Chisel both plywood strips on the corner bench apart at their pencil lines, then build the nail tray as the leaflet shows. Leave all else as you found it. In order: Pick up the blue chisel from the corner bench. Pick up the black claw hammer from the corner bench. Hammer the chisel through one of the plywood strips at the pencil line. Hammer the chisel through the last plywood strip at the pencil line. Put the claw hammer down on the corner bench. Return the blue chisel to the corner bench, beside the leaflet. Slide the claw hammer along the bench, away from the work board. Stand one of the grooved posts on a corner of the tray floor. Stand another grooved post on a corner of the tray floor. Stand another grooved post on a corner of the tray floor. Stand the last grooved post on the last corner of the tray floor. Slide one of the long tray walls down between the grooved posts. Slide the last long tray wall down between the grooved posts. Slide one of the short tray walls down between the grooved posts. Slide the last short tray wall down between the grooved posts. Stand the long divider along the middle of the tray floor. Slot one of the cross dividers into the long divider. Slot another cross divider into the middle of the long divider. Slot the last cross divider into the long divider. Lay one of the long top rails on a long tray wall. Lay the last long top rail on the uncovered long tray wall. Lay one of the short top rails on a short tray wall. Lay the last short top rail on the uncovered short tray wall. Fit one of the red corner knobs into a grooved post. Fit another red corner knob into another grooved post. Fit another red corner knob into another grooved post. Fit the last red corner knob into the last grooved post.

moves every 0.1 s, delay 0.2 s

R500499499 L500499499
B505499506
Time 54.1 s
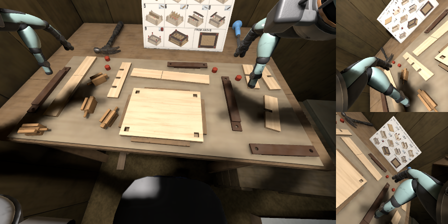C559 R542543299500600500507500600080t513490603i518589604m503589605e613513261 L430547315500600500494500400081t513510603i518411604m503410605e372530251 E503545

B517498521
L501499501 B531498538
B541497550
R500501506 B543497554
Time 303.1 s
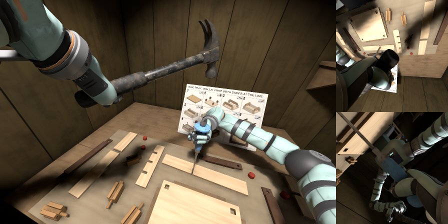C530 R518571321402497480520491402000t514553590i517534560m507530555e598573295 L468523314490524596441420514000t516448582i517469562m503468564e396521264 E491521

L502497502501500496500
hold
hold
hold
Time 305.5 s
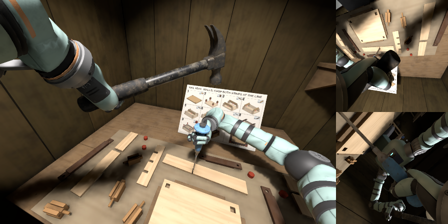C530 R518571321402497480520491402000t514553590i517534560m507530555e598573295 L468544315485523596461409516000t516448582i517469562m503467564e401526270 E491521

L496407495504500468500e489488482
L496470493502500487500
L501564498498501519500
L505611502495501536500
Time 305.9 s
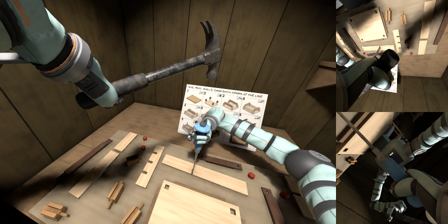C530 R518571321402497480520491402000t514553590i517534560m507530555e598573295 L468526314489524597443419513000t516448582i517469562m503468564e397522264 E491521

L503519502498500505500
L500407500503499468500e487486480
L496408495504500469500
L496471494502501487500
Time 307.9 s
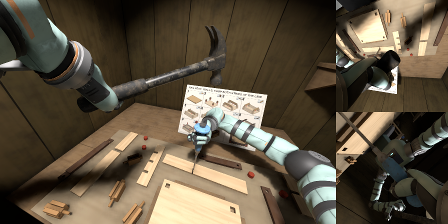C530 R518571321402497480520491402000t514553590i517534560m507530555e598573295 L468544315485523596461409515000t516448582i517469562m503467564e401526270 E491521

L496407495504500468500
L496471494502500487500
L501564499497500519500
L505611502495500536500
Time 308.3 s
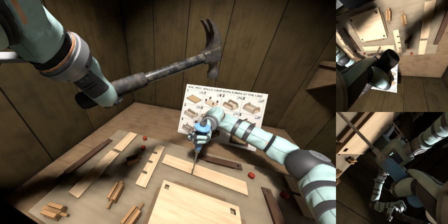C530 R518571321402497480520491402000t514553590i517534560m507530555e598573295 L468524314490523597442420513000t516448582i517469562m503468564e396522264 E491521

L503519502499500506500
L500406500503500468500
L496407495504500468500
L496470493503500487500
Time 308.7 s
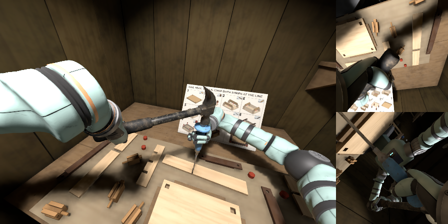C531 R517571321402497480520490402000t514553590i517534560m507530555e597573293 L468533314487524596452414515000t516448582i517469562m503466565e397521263 E491521

L501564498498500519500e509516517
L505612502495500536500e522523532
L503520503498500505500e505505506
L500407500503500468500e487484478
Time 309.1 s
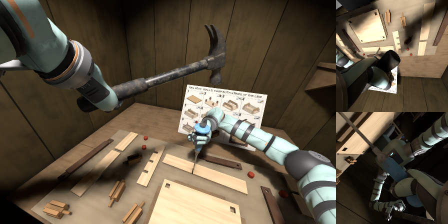C530 R518571321402496480520491402000t514553590i517534560m507530555e598573295 L468544315485523596461409515000t516448582i517469562m503467564e401526270 E491521

L496408494504500469500e489487481
L496457493503501483500e495498493
Le498504501
hold
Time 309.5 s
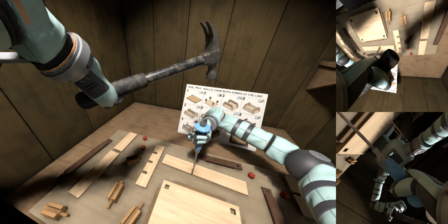C530 R518571321402497480520491402000t514553590i517534560m507530555e598573295 L468524314490524597441420514000t516448582i517469562m503467564e397521264 E491521

hold
hold
L500496497
hold
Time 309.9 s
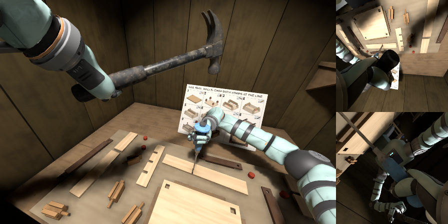C530 R518571321402497480520491402000t514553590i517534560m507530555e598573294 L468524314490524597442419514000t516448582i517469562m503467565e396521263 E491521

hold
hold
hold
L500509499500499500500
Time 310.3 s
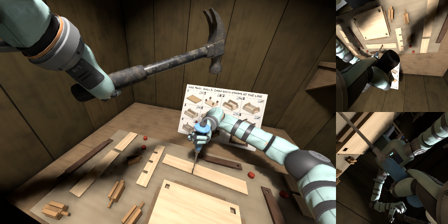C530 R518571321402497480520491402000t514553590i517534560m507530555e598573294 L468523314490523597442419514000t516448582i517469562m503466565e396521263 E491521

L502570499497499520500
L503611498495500535500
L501521499499501505500
L499408500503500468500e486488480
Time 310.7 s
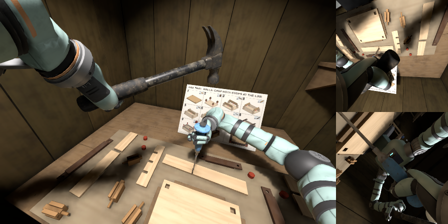C530 R518571321402497480520491402000t514553590i517534560m507530555e598573295 L468544315484523596461409515000t516448582i517469562m503467564e400525270 E491521

L496408497503500468500
L497472495502500487500
L501565499498500519500
L505612501495501536500
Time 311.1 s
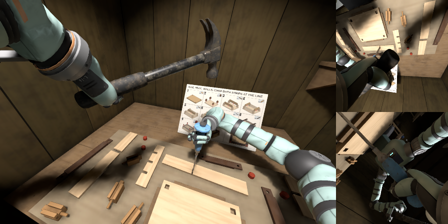C530 R518571321402497480520491402000t514553590i517534560m507530555e598573295 L468525314489524597443419513000t516448582i517469562m503468564e397522264 E491521

L503520501499500506500
L499407500504500468500
L496408495504500468500
L497470493502501487500
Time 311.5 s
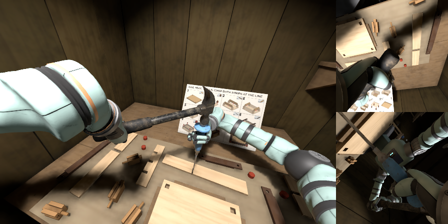C531 R518571321402497480520490402000t514553590i517534560m507530555e597573293 L468533314487524596452414514000t516448582i517469562m503466565e397521263 E491521

L501565498497501519500e508517517
L504612502495500536500e522524532
L503520502499500506500e505506507
L500407500504500468500e488485479
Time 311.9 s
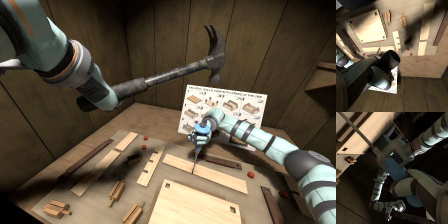C530 R518571321402496480520491402000t514553590i517534560m507530555e598573295 L468544315485523596461409516000t516448582i517469562m503467564e401526270 E491521

L496408495504500468500
L496470494502500487500
L501564499498500519500
L505612501495500536500
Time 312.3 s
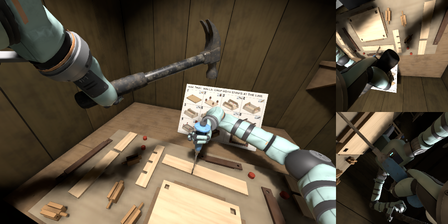C530 R518571321402497480520491402000t514553590i517534560m507530555e598573295 L468525314489523597443419513000t516448582i517469562m503468564e397521264 E491521

L503519501498500505500
L500406500503500468500e486486479
L496407495504501469500
L496471494503501487500
